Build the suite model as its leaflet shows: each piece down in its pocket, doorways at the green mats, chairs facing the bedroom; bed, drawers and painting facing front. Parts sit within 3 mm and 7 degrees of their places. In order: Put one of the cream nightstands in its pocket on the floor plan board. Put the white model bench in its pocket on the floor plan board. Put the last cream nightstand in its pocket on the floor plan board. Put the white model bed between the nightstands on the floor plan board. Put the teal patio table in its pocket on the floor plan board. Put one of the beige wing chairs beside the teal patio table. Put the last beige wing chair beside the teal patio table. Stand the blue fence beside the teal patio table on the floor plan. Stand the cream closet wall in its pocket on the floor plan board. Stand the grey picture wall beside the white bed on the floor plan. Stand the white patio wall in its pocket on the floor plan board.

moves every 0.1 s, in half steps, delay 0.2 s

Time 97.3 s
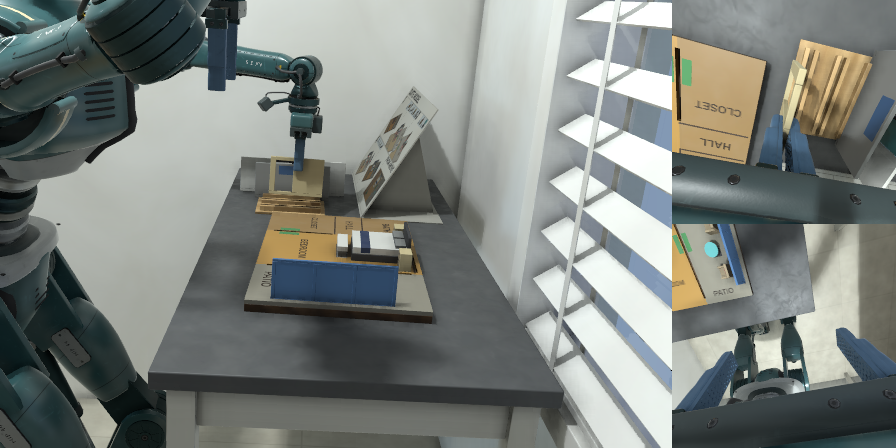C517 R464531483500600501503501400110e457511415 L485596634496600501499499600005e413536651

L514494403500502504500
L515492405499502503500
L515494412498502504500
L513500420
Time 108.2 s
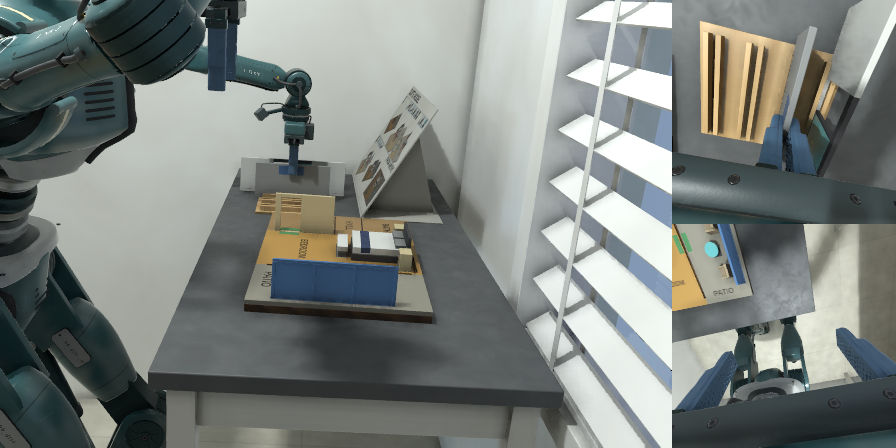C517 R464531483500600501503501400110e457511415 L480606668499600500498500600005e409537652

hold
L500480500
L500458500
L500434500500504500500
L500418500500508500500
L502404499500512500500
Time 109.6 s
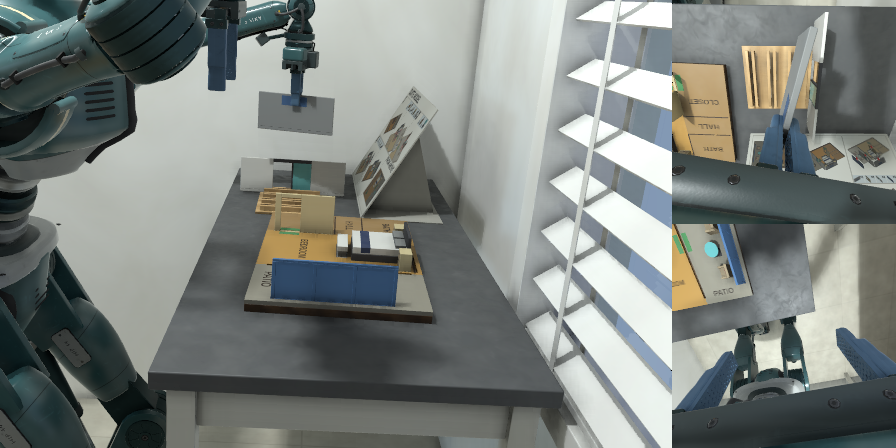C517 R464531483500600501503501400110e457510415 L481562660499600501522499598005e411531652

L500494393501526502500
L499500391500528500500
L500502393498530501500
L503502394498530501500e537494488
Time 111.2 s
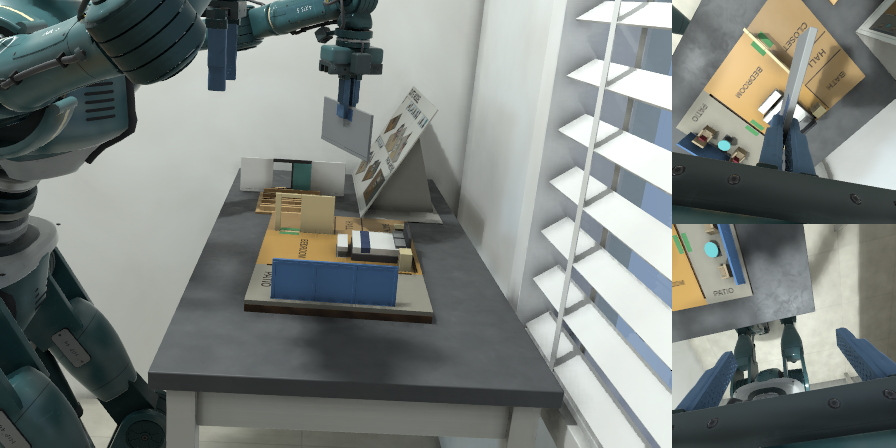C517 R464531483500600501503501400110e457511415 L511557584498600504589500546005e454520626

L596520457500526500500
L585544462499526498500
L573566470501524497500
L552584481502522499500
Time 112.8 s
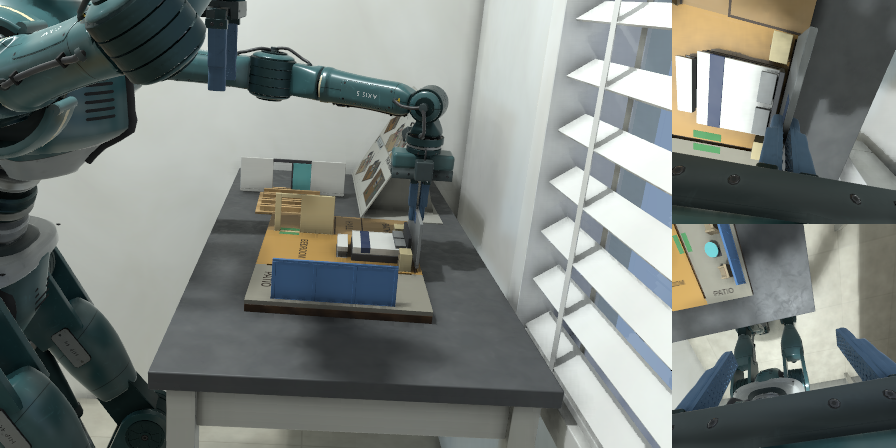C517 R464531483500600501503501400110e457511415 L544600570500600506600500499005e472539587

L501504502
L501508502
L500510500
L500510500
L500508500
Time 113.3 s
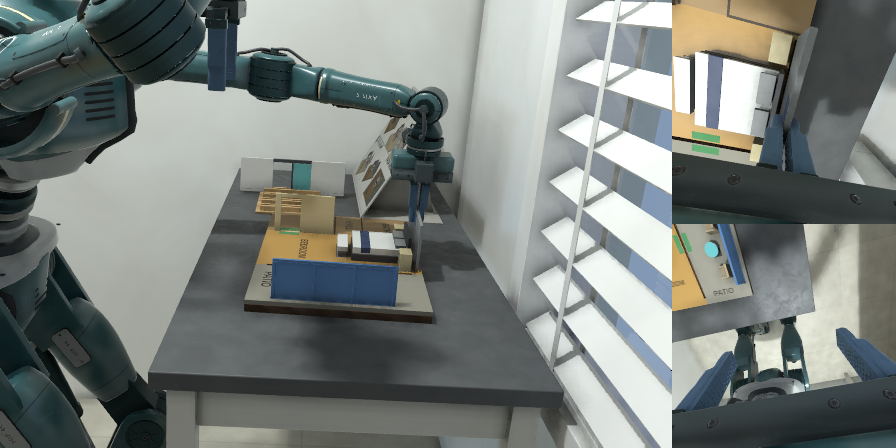C517 R464531483500600501503501400110e457511415 L544601570500600506600500499005e472539587

L499506498
L501506494
L501504494498500501500
L501504497496500500500
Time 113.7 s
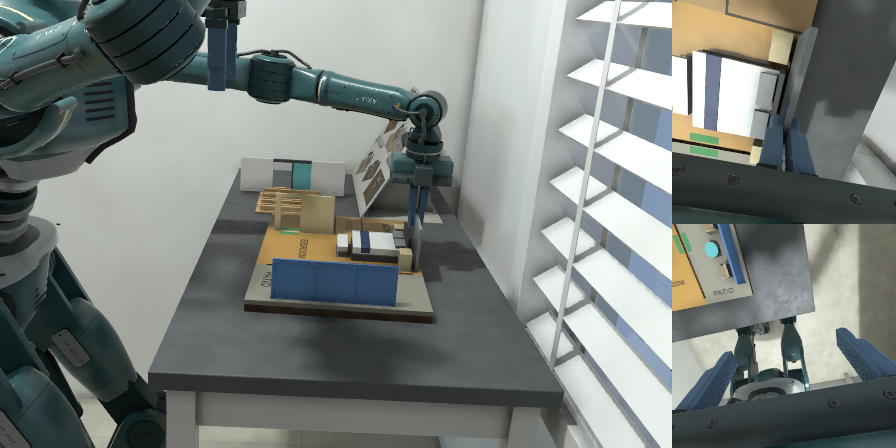C517 R464531483500600501503501400110e457511415 L544603570500600506600500499005e472540587

L501506502494500499500
L500508504493500500500
L500508504493500500500
L501506502
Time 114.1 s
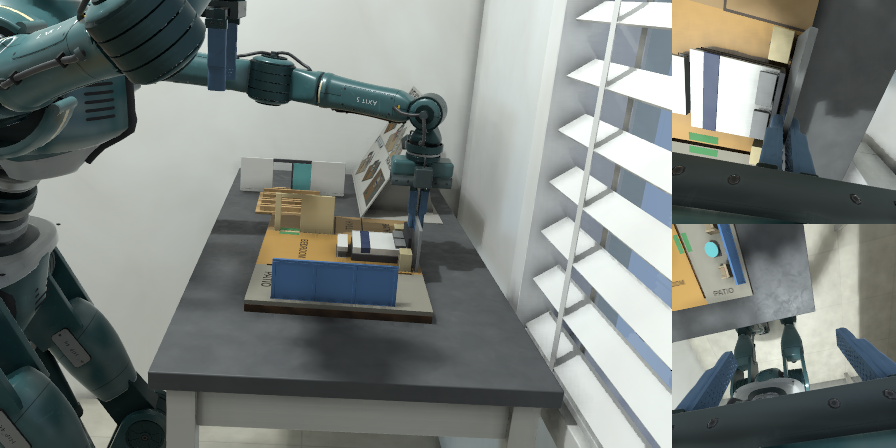C517 R464531483500600501503501400110e457511415 L544604570499600503600501499005e472541586

L501504502
hold
hold
L500502500500500500514
L500500500500500500504
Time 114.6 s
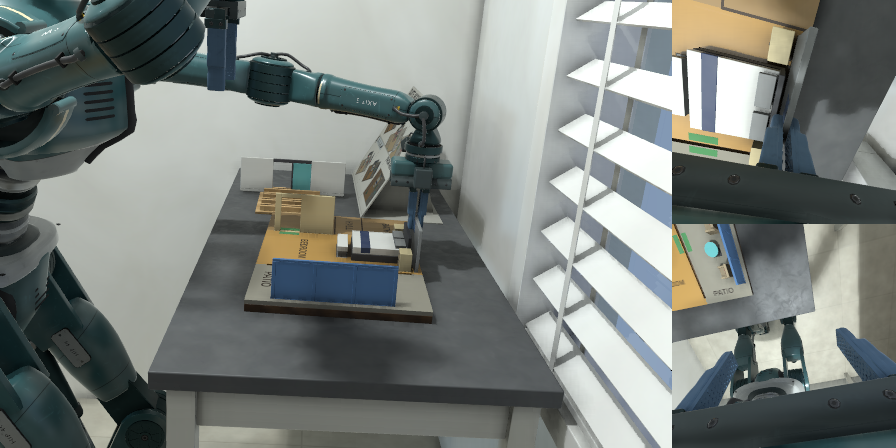C517 R464531482500600501503501400110e457511415 L544605570499600500600501499005e472542587

hold
hold
hold
hold
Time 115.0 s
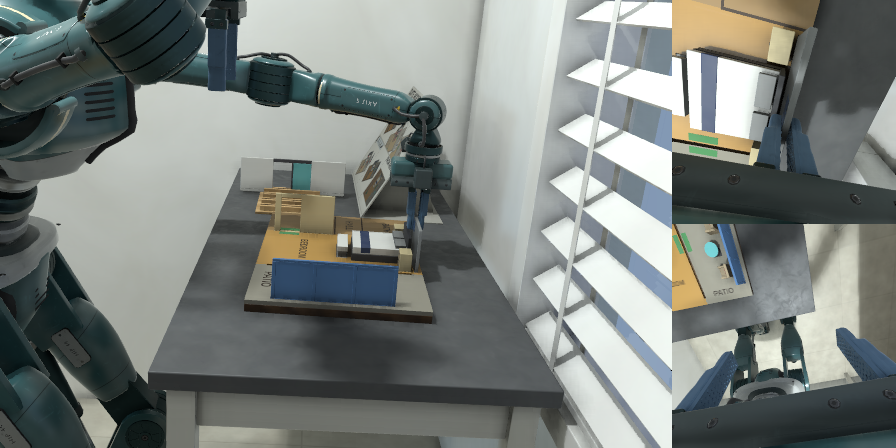C517 R464531483500600501503501400110e457511415 L544605570499600500600501499008e472542587

hold
L500500500500500500520
hold
hold
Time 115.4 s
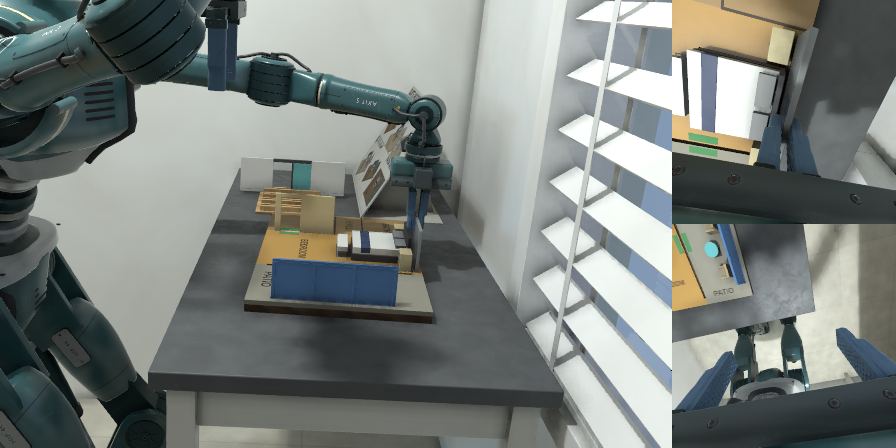C517 R464531483500600501503501400110e457511415 L544605570499600500600501499010e472542587

hold
hold
hold
L500480500
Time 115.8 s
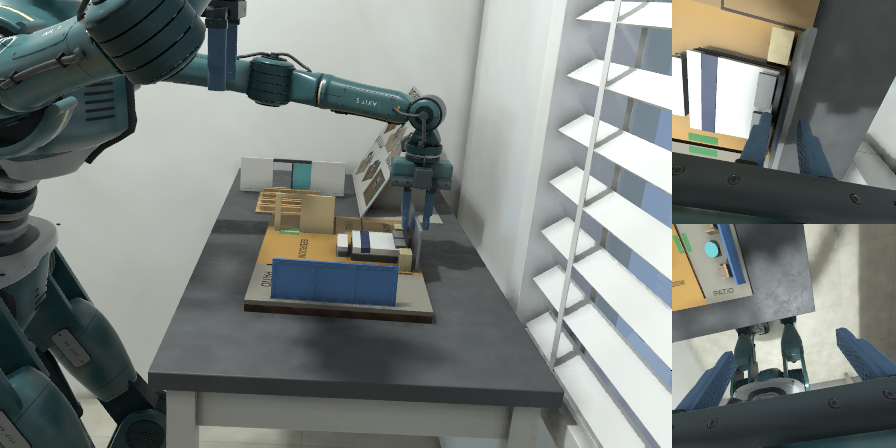C517 R464531483500600501503501400110e457511415 L544605570499600500600501499028e472542587

L499460503
L494444513500498500500
L486440526500492500500
L472452553500484500500
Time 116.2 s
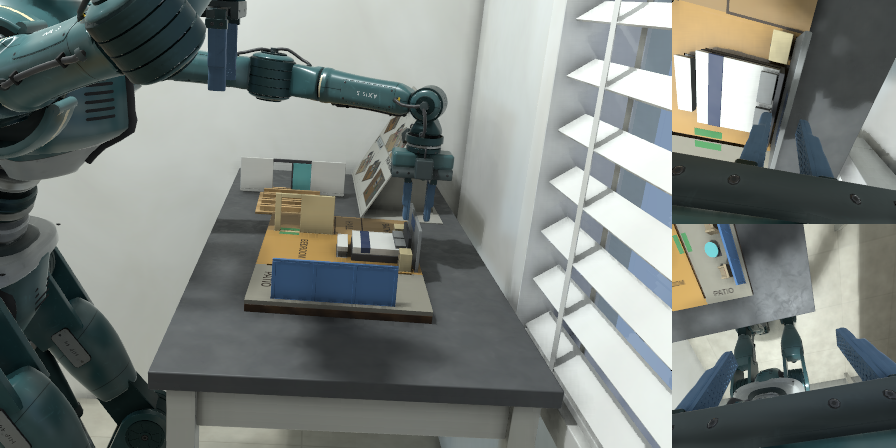C517 R464531483500600501503501400110e457511415 L544599570499600500600501499028e472539589

L457474577500478500500
L449488590500472500500
L449494590498468501500
L451496586499466503500
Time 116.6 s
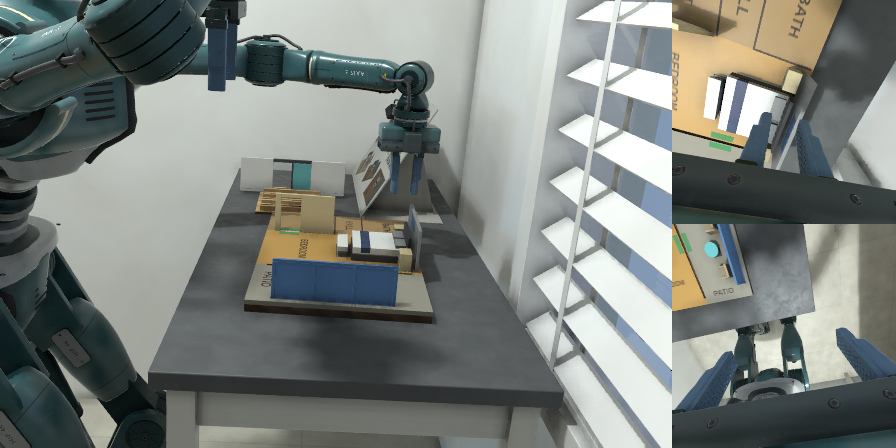C517 R464531483500600501503501400110e457511415 L537590583500600501599500512028e468535605

L454498584499464503500
L456498580500464500500
L457496577500464500500
L459496574500466500500
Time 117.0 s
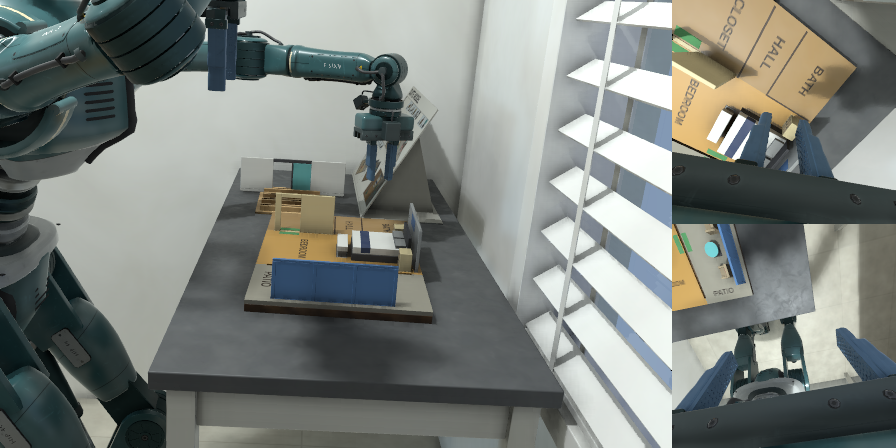C517 R464531483500600501503501400110e457511415 L526589602499600500593501537028e457535624

L460496571500466500500
L460498571501464502500
L460496571499464503500
L462496570498464501500
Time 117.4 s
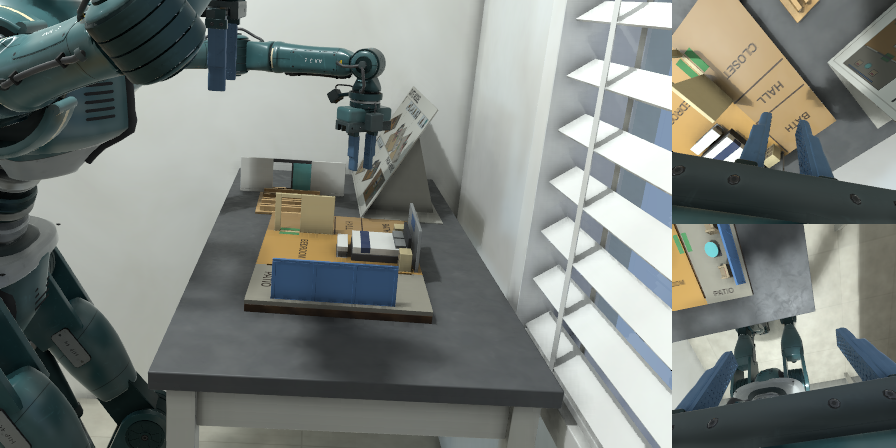C517 R464531483500600501503501400110e457511415 L517589618500600500580500560028e446535635

L462496570500464500500
L460496571500466500500
L461496573500466500500
L459498574500464500500e456492524
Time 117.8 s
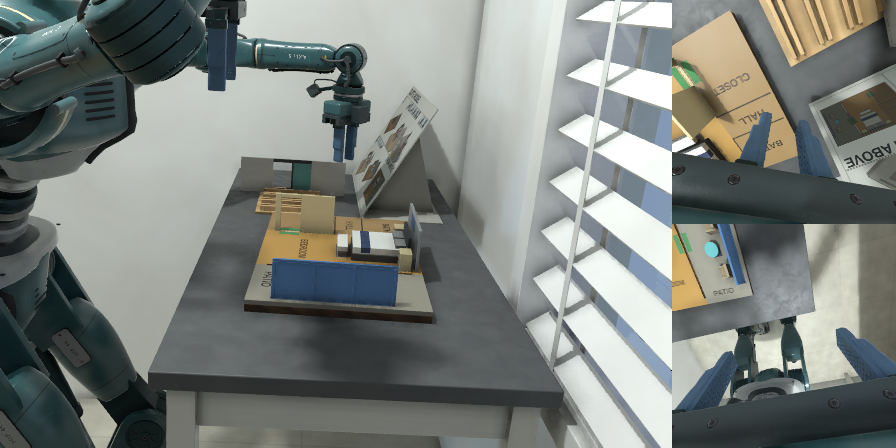C517 R464531483500600501503501400110e457511415 L509588633499600500561501579028e436534642

L459498574501464502500
L457496577501464502500
L456496580500466500500
L454494584500466500500
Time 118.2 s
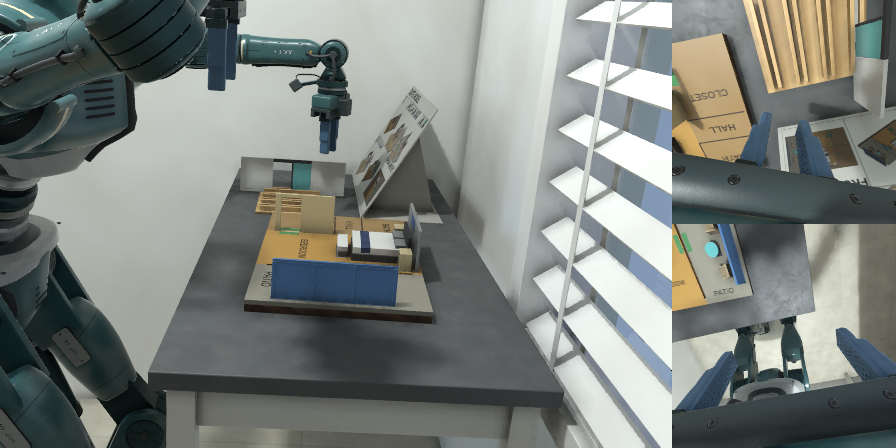C517 R464531483500600501503501400110e457510415 L500587649499600500538501593028e426533647

L454496587500466500500
L454498584502470499500
L455502579502474499500
L462512567501480502500
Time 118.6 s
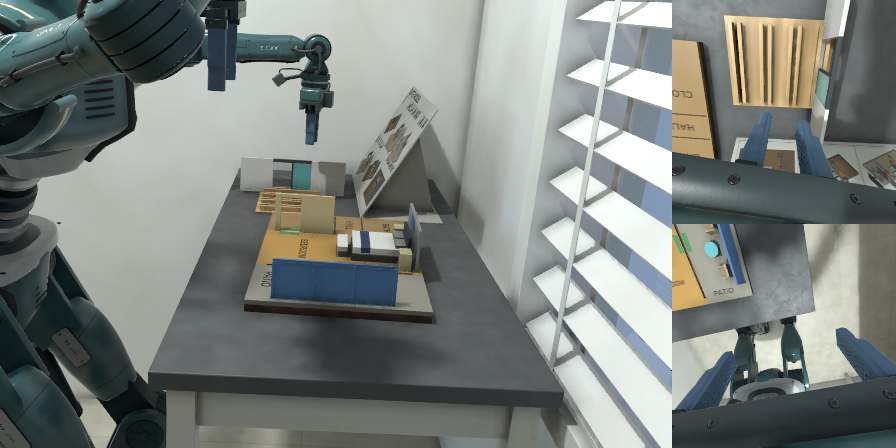C517 R464531483500600501503501400110e457510415 L489586667499600499513501599028e418533650

L471524552501484502500
L485532529
L495534510500496500500
L499522503
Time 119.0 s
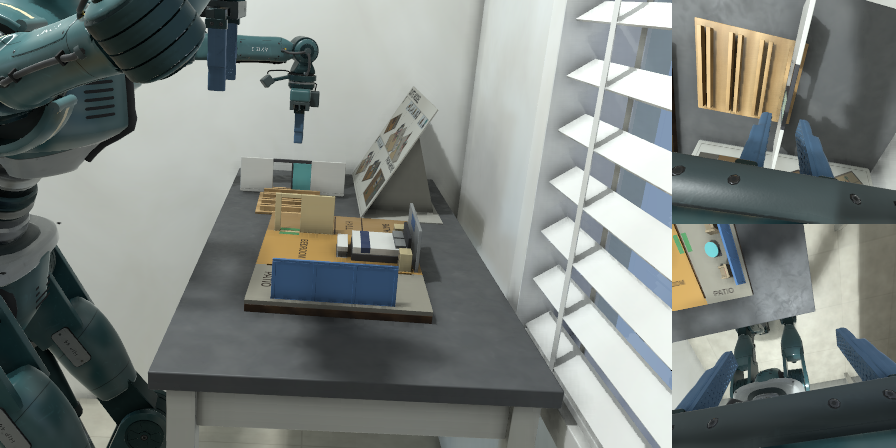C517 R464531483500600501503501400110e457510415 L482589680499600500498500600028e413534651

hold
hold
hold
L499518498
L499536498
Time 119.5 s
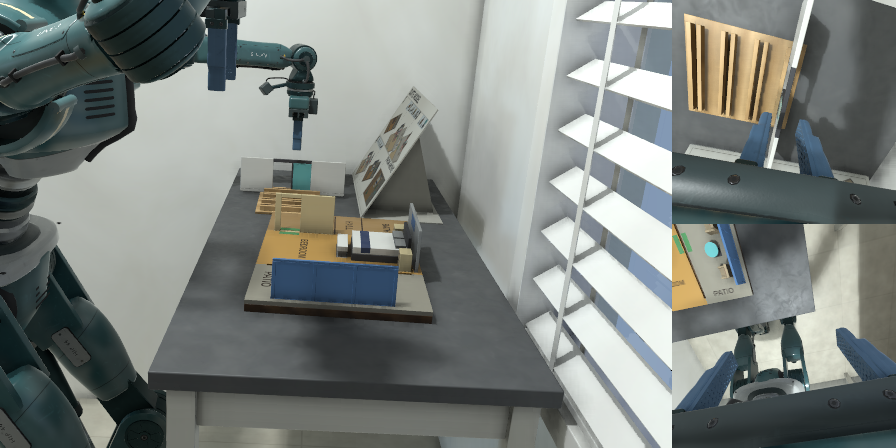C517 R464531483500600501503501400110e457510415 L482593681499600500498500600028e413534651

L500548500
L502550499
L500542500
L500532500
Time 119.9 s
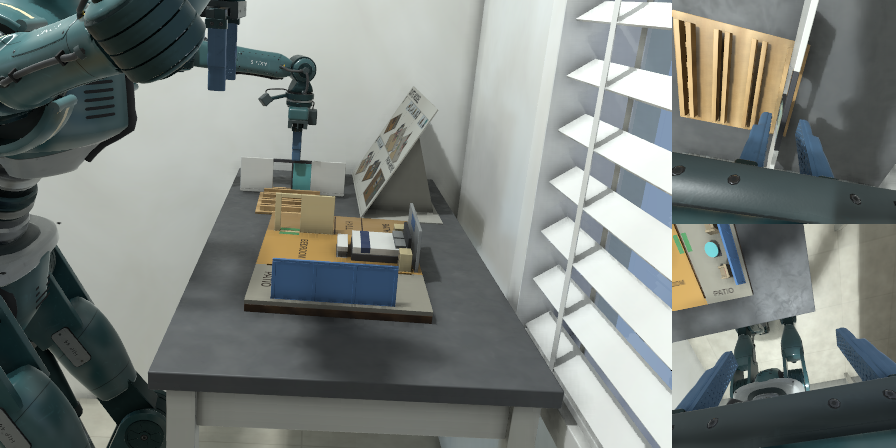C517 R464531483500600501503501400110e457510415 L482601680499600500498500600028e414536651

L500518500
hold
hold
L500500500500500500472
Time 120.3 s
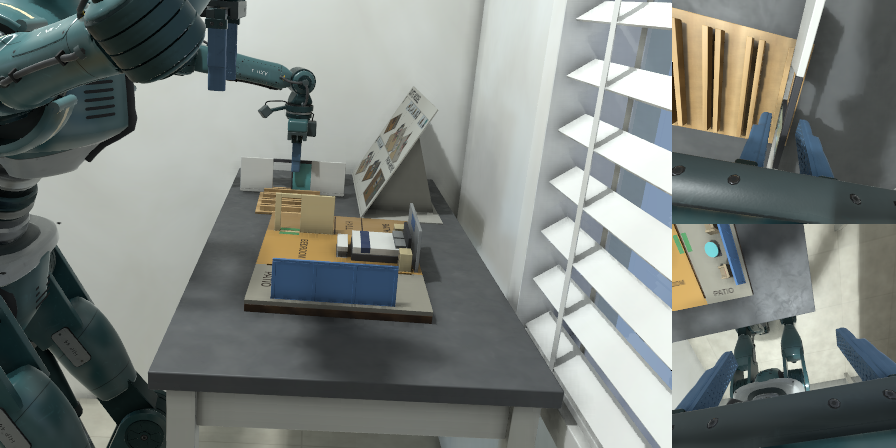C517 R464531483500600501503501400110e457510415 L482607680499600500498500600028e415537651

hold
hold
hold
hold
hold
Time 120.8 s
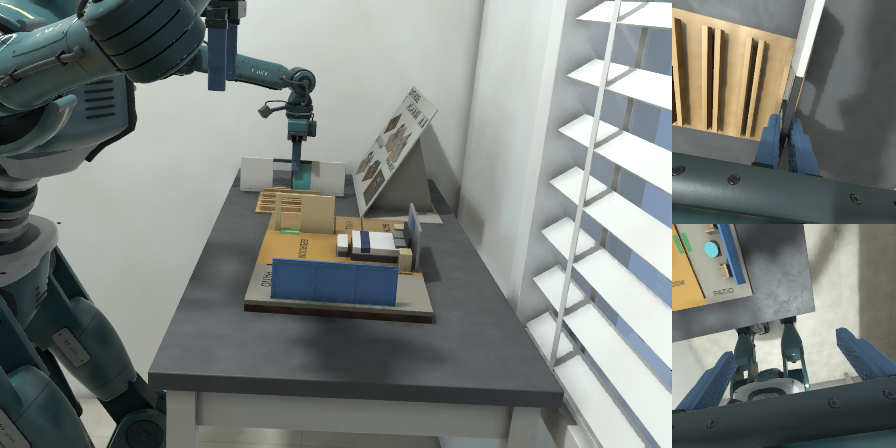C517 R464531483500600501503501400110e457510415 L482607680499600500498500600007e415537651

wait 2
L500480500
L500458500500502500500
L500438496500508500500
L500426488500516500500
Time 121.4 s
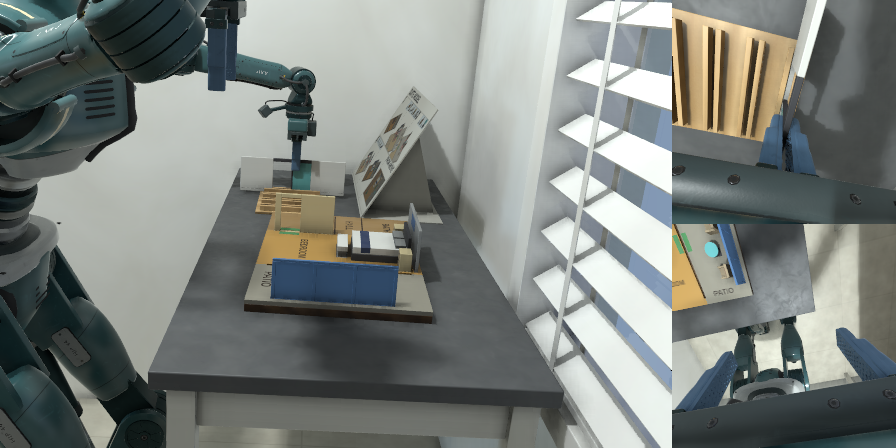C517 R464531483500600501503501400110e457510415 L482606680499600500498500600006e414537651

L499416469500526500500
L497418447500536500500
L496434427500544500500
L495456408500550500500
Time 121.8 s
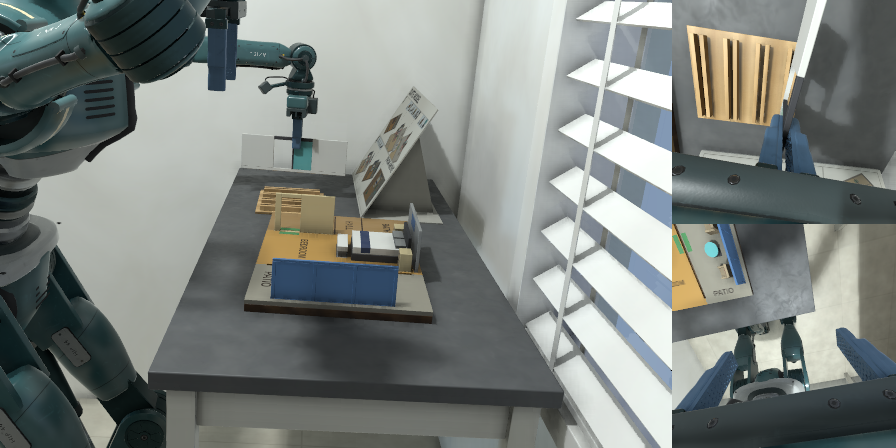C517 R464531483500600501503501400110e457510415 L482590677499600500510500600006e411534652

L493478397498556501500
L494492394498560501500
L495500392498562501500
L495502392499564498500
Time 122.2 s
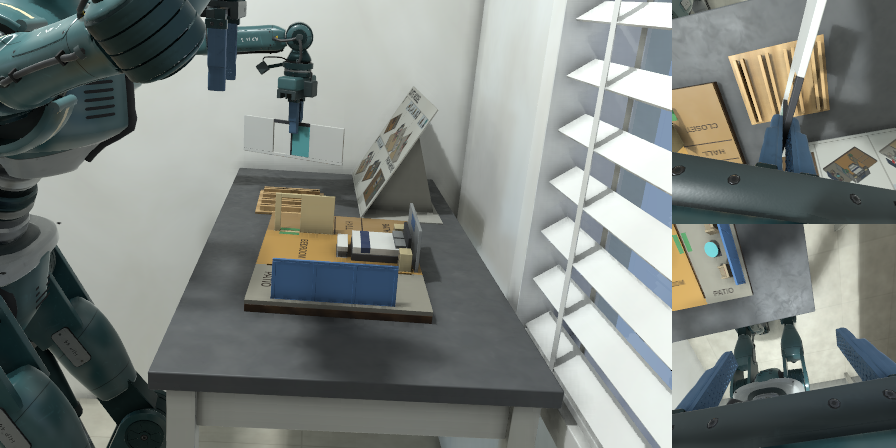C517 R464531483500600501503501400110e457510415 L481580659500600501545499589006e407533653

L496502393499568498500
L496500393498570501500
Re498500501 L495500396498568501500e528494496
L496502398500568500500
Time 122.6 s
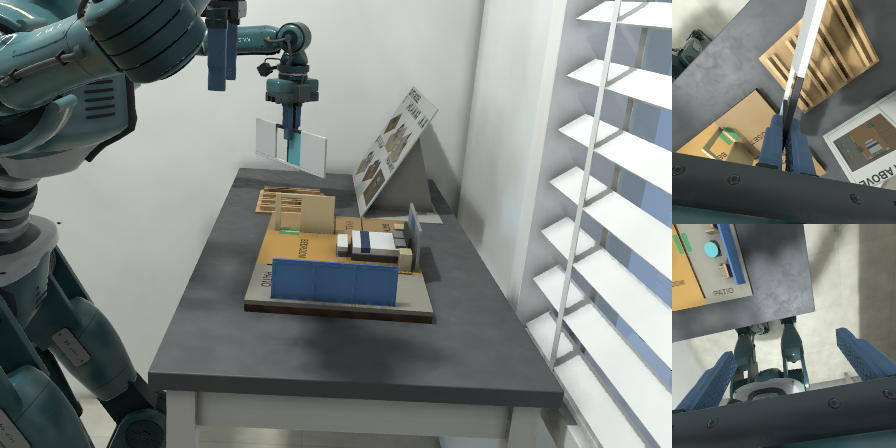C517 R464531483500600501503501400110e457510415 L480579636501600501581499558006e407533653

L497500402500568500500
L494502402500568500500
L494500402500568500500
L494500402500568500500
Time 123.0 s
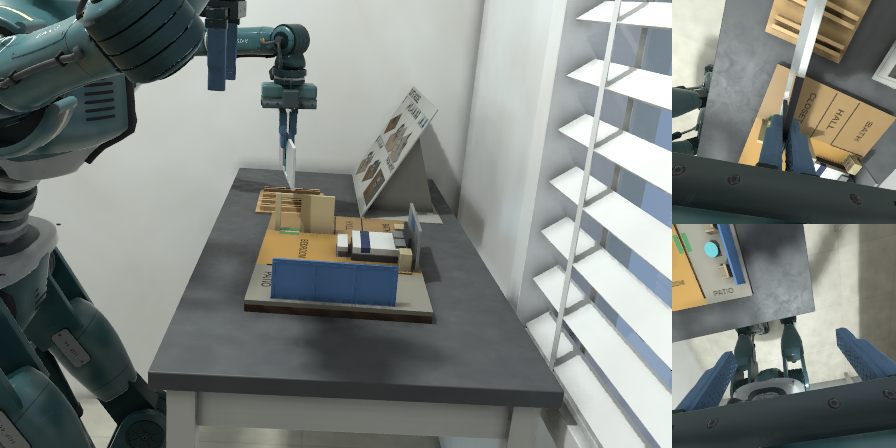C517 R464531483500600501503501400110e457510415 L479580614501600501599499510006e414532651

L496500401500568500500
L497500400502566499500
L496500398502566499500e574490460
L494500394500568500500
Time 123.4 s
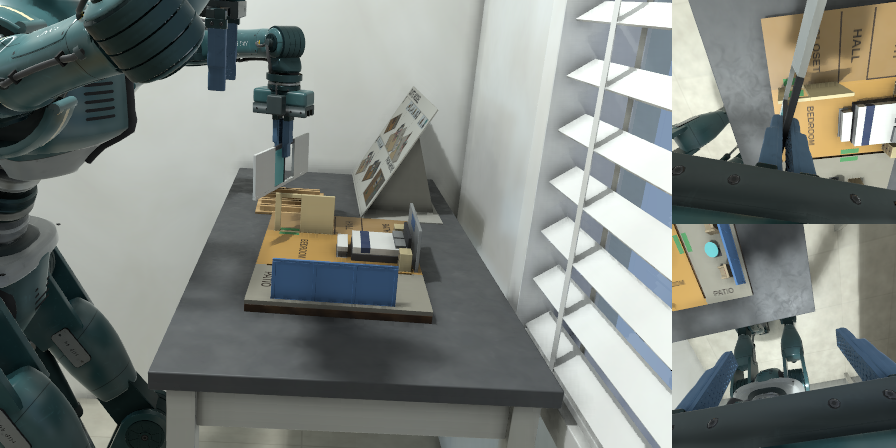C517 R464531483500600501503501400110e457510415 L478580592501600501591499460006e427532647

L494498394500566500500
L494500394499562498500
L496500393501558497500
L496500393502554499500
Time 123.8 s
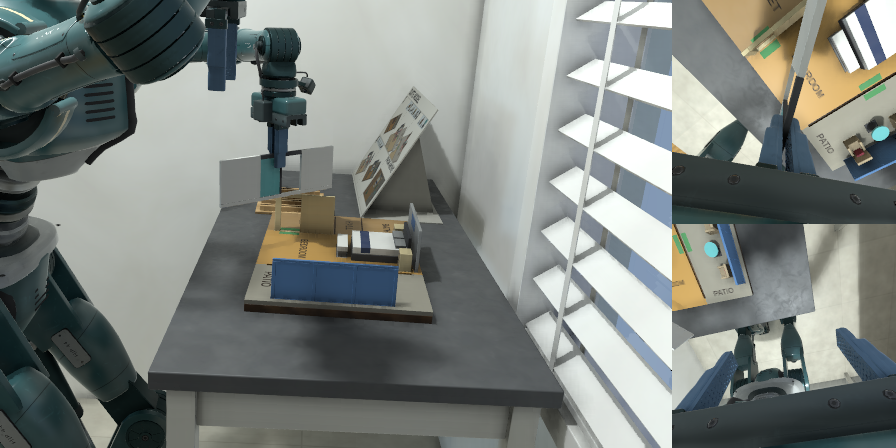C517 R464531483500600501503501400110e457511415 L477580570502600501560500420006e444531637

L495500399500548500500
L494500406500542500500
L496504417500534500500e543496427
L496510431500528500500e533498436
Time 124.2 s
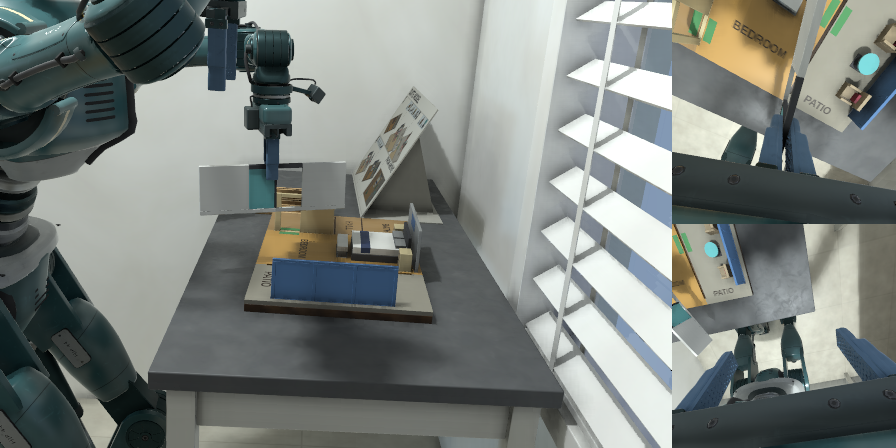C517 R464531482500600501503501400110e457511415 L476580547503600501524500403006e459531620

Re501504502 L498520452499520498500e520504457
L499524469499514498500
L500514486500506500500
L500504496
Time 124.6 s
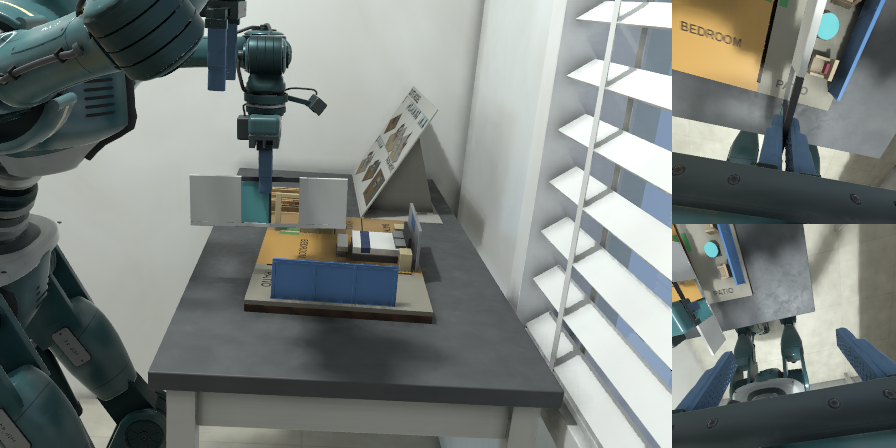C517 R464531482500600501503501400110e457510415 L475582532503600501502500400006e467531607

hold
hold
B500501500
B503505499
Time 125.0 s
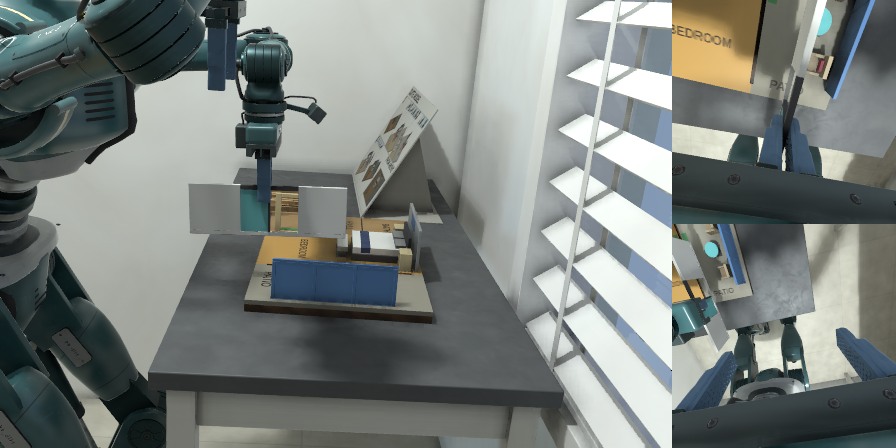C517 R464531483500600501503501400110e457511415 L475584530503600500499500400006e468532605

B509512499
B513518499
B512519499
B508513500
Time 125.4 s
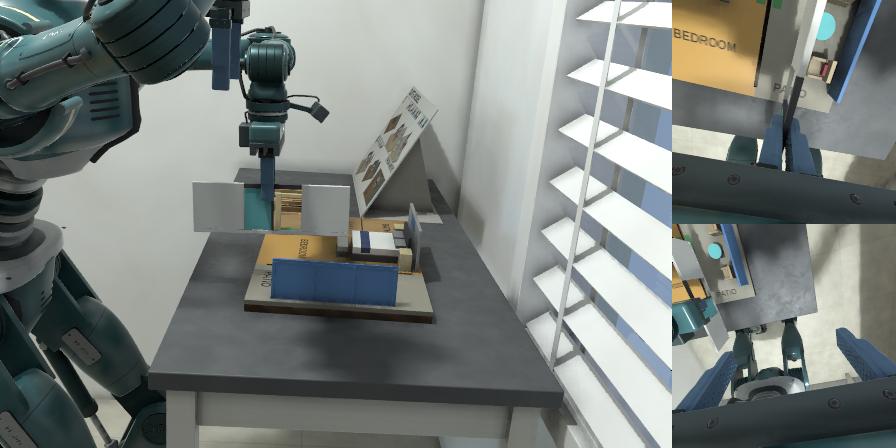C517 R466531485500600501503501400110e458511417 L477584533503600501499501400006e469532607

B505506500
B510507500
B519514499
B525519499
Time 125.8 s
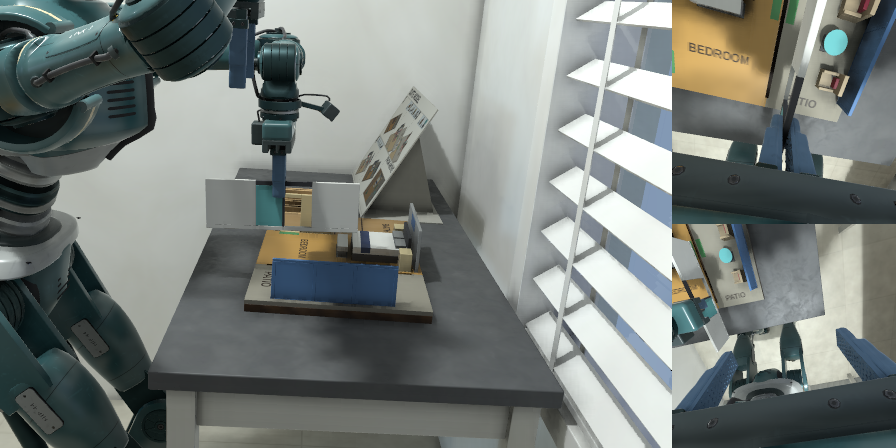C517 R470531491500600501503501400110e462511423 L481584539503600500499500400006e473532613

B523517499
B513509500
hold
hold
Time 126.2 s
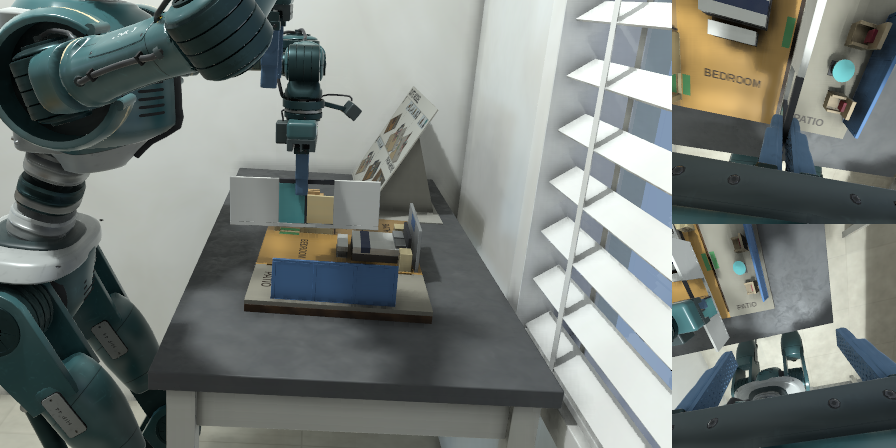C517 R480531498500600501502501400110e470511430 L491584546503600500499500400006e482532620

hold
hold
hold
hold
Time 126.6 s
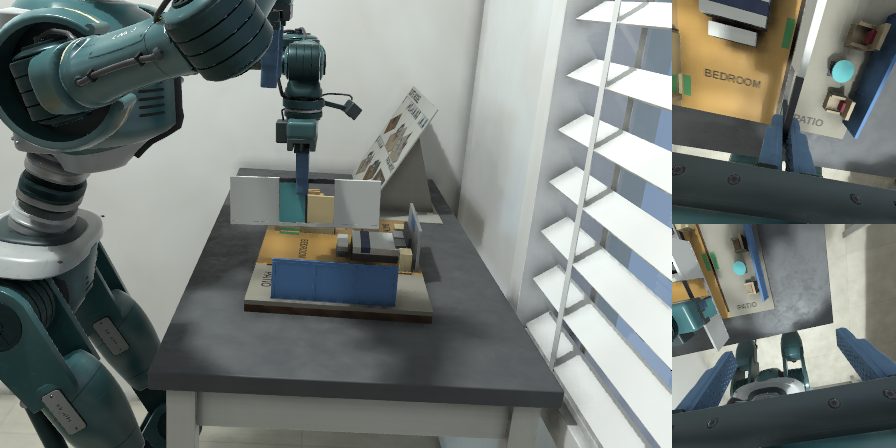C517 R479531498500600501502501400110e471511430 L490584546503600500499500400006e483532620

L517508501
L538518500
L555530500
L564538499
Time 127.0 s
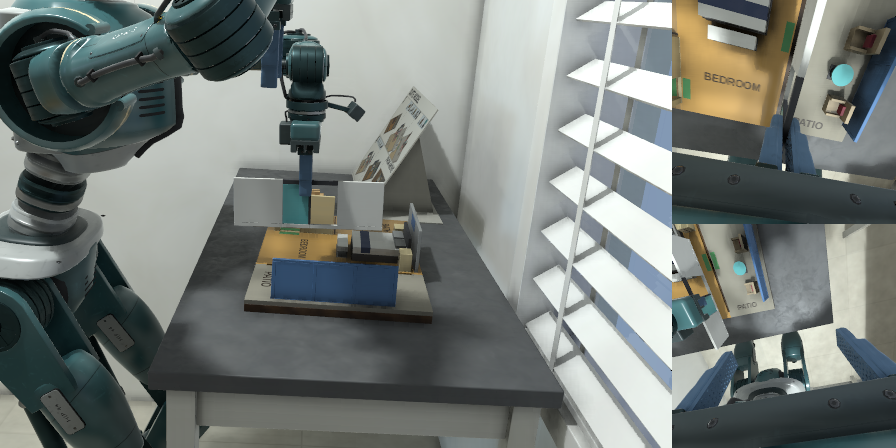C517 R479531498500600501502501400110e471511430 L493585546503600500499500400006e483532620

L559544500
L546546501
L526544500
L509538499
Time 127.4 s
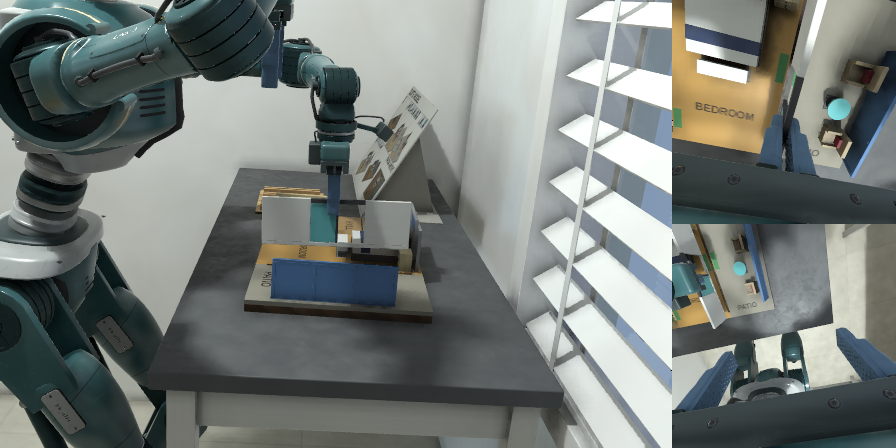C517 R479531498500600501502501400110e471511430 L505594546503600501499501400006e484536618

L502522499
L500508500
hold
hold
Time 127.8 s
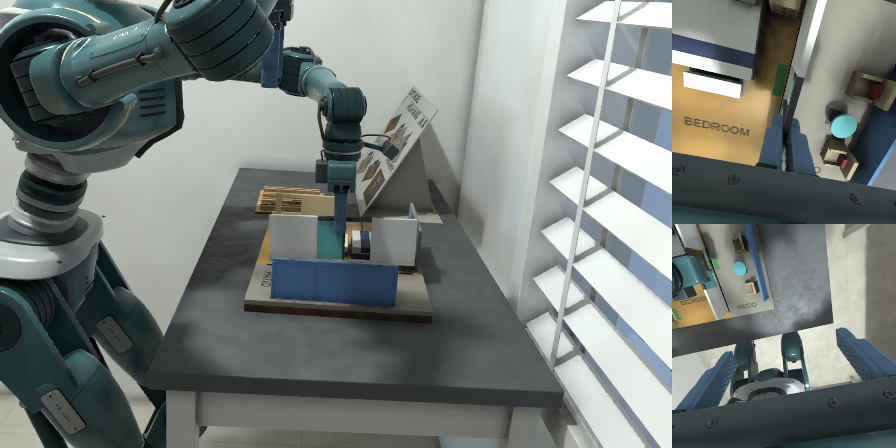C517 R479531498500600501502501400110e471511430 L508600546503600500499500400006e484540617

hold
L500502500
L500506500499502498500
L500508500
L500508500
L500508500
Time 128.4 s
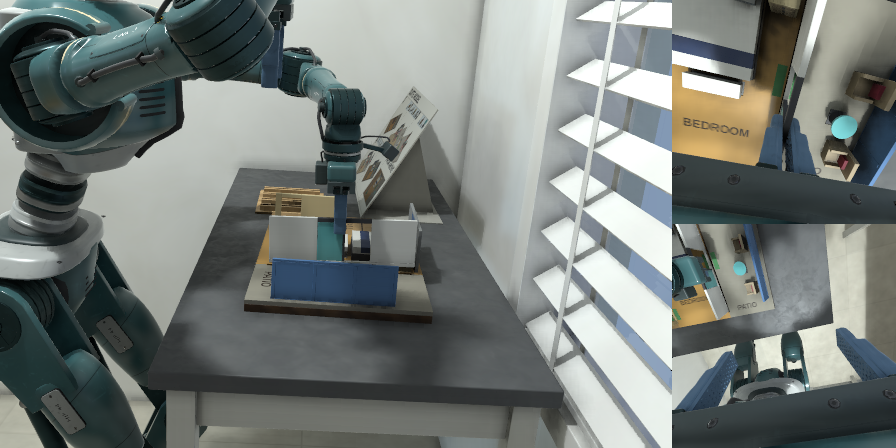C517 R479531498500600501502501400110e471511430 L508601546504600500498500400006e484540617

L498508501
L496506500
L493502500
L496502500501500502500
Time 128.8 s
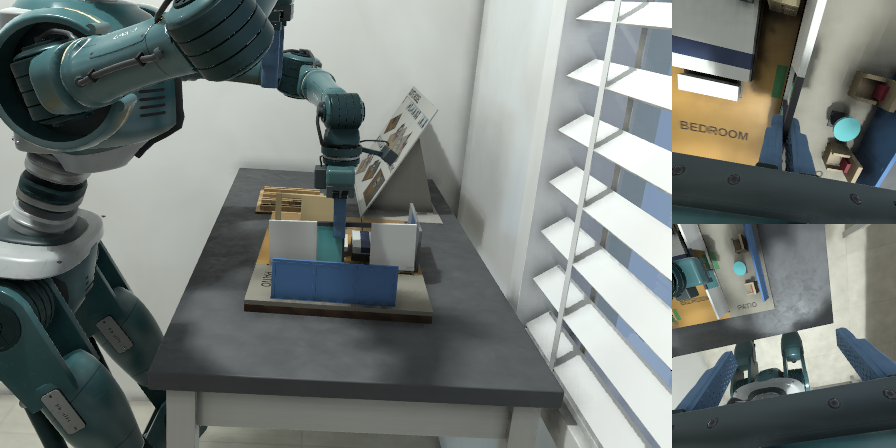C517 R479531498500600501502501400110e471511430 L507603546504600500498500400006e484541617

L500506500500500504500
L503508501499500506500
L504508500500500504500
L504506500
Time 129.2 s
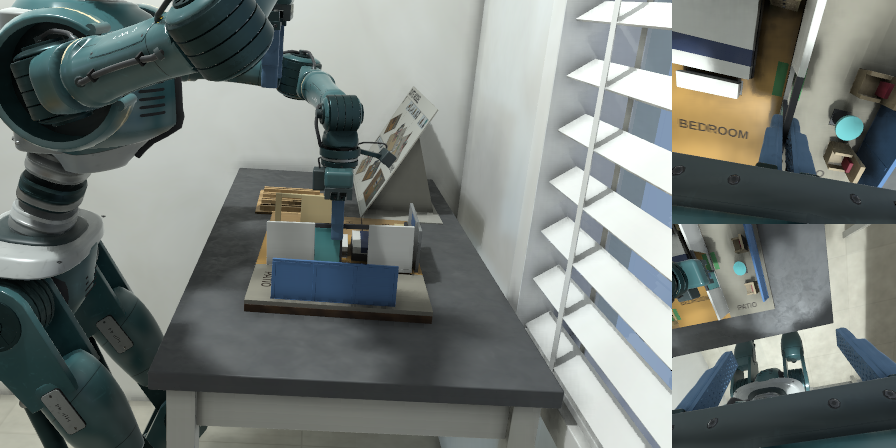C517 R479531498500600501502501400110e471511430 L507604546502600500498500400006e484542617

L502506499
hold
hold
L500502500500500500514
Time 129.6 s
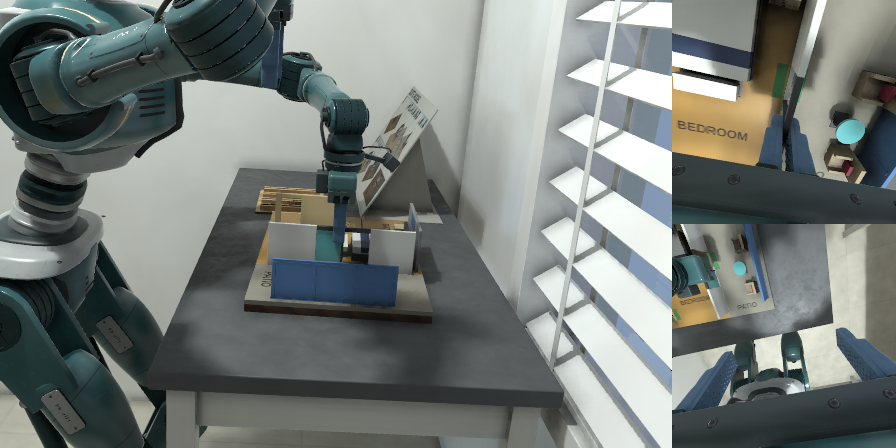C517 R479531498500600501502501400110e471511430 L507605546500600500498500400006e484542616

L500500500500500500503
hold
L500498500
hold
hold
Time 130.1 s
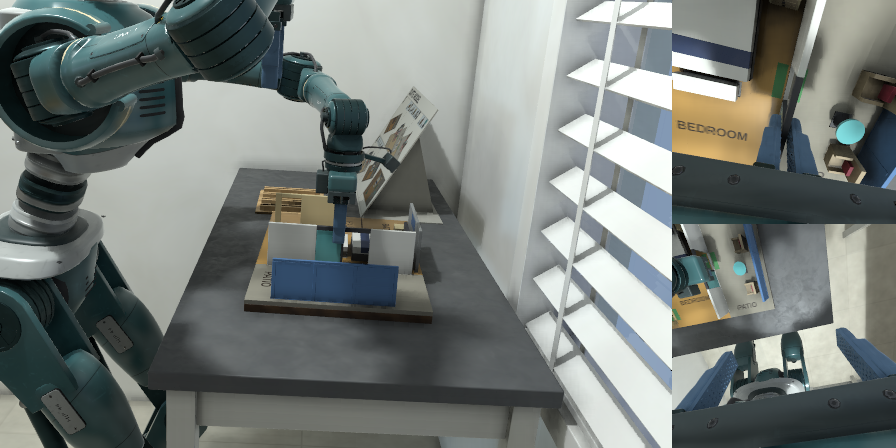C517 R479531498500600501502501400110e471511430 L507605546500600501498501400007e484542616

hold
L500500500500500500521
hold
hold
hold
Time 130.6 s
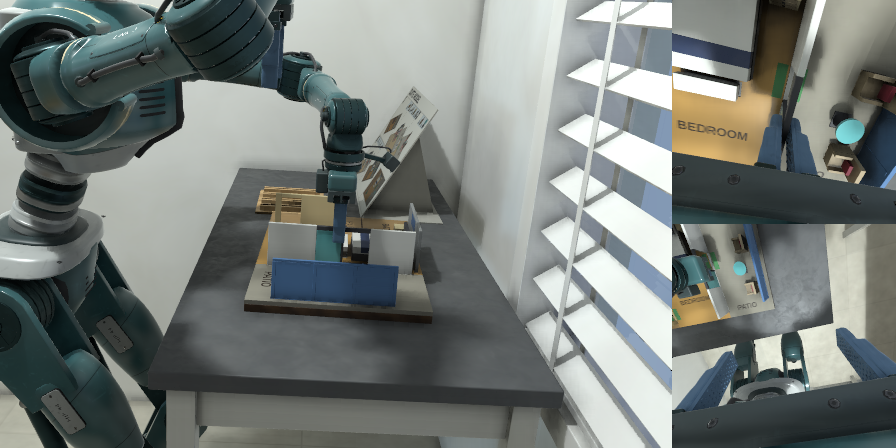C517 R479531498500600501502501400110e471511430 L507605546500600500498500400011e484542616

hold
hold
L500480500
L500458500
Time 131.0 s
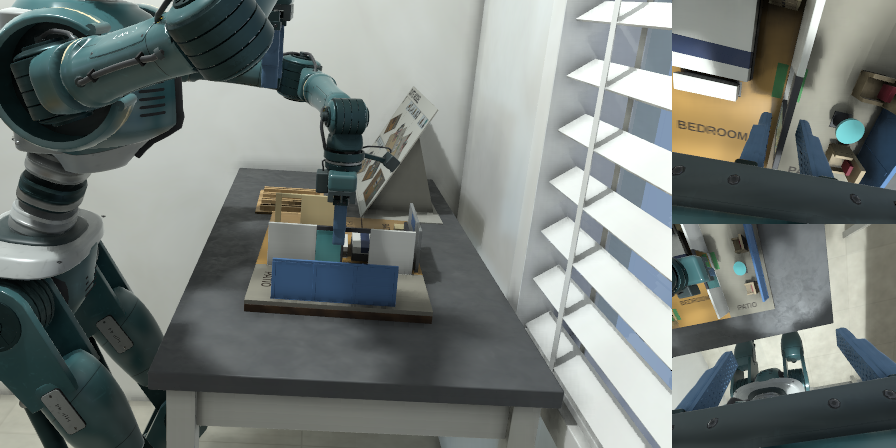C517 R479531498500600501502501400110e471511430 L507605546500600500498500400028e484542616

L500434496
L499422487500500500530
L499426458
L497442428
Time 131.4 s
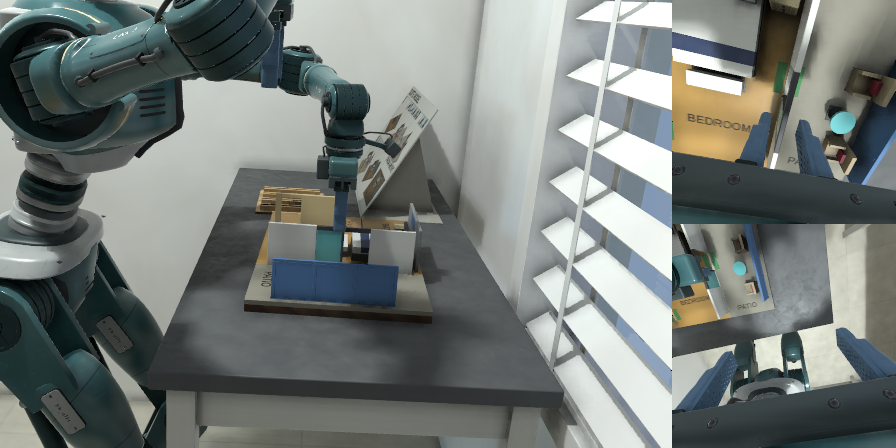C517 R479531498500600501502501400110e471511430 L507597545500600500498500400028e484538617

L494466406
L495486396
L495508399
L495524408
